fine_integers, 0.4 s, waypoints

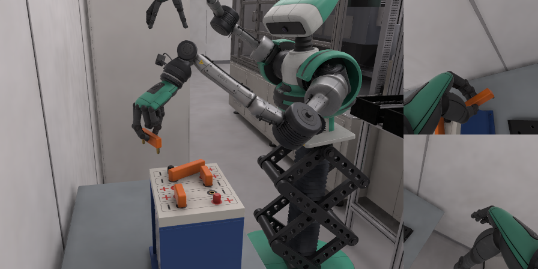R 544 -18 553, 0 0 -100, 100 0 0, 96, tips 15 -12 123, 21 106 124, 4 106 125, -13 107 122, -28 104 102. L 621 377 306, 1 0 -100, -88 -47 0, 11, tips 15 -34 124, 24 -59 125, 7 -60 125, -10 -42 56, -22 -42 51. Base. Camera 622 1217 607, -15 -93 -34, -99 15 1
54374,-1783,55277,-22200,-22218,43,9600,1497,-1196,12309,2111,10563,12424,395,10625,12532,-1254,10667,12163,-2813,10436,10223,62052,37671,30590,-26930,16178,-102,1063,1507,-3397,12392,2363,-5933,12542,703,-5985,12526,-1041,-4209,5648,-2179,-4157,5111,0,0,0

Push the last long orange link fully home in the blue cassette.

54360,-1784,55289,-22205,-22219,41,9600,1493,-1192,12310,2112,10562,12425,393,10624,12532,-1256,10666,12164,-2814,10435,10224,55881,52053,34249,-30049,9101,6,0,1702,-5304,11678,2179,-4895,12156,612,-5028,12120,-1015,-4189,5661,-2135,-4158,5099,-2,-10,1
